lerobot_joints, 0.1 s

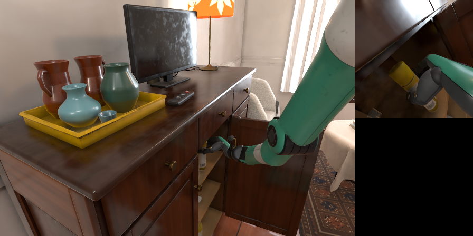R joints 59 22 33 112 -37 -51, 570 -459 733, 90 25 -35, 27 -96 0, 50, tips 23 21 153, 30 91 154, 5 91 155. Camera 179 407 1312, 49 -78 -39, -86 -51 -4
{"j1.pos": 59.1, "j2.pos": 21.5, "j3.pos": 32.7, "j4.pos": 112.2, "j5.pos": -37.2, "j6.pos": -51.3, "grip.pos": 42, "thumb_x.pos": 23.1, "thumb_y.pos": 20.8, "thumb_z.pos": 153.2, "index_x.pos": 29.8, "index_y.pos": 90.8, "index_z.pos": 154.5, "middle_x.pos": 5.3, "middle_y.pos": 91.5, "middle_z.pos": 154.6}

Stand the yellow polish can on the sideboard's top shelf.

{"j1.pos": 59.1, "j2.pos": 21.6, "j3.pos": 32.4, "j4.pos": 112.2, "j5.pos": -37.1, "j6.pos": -51.4, "grip.pos": 31, "thumb_x.pos": 23.0, "thumb_y.pos": 19.7, "thumb_z.pos": 153.2, "index_x.pos": 29.9, "index_y.pos": 91.8, "index_z.pos": 154.5, "middle_x.pos": 5.5, "middle_y.pos": 92.5, "middle_z.pos": 154.7}
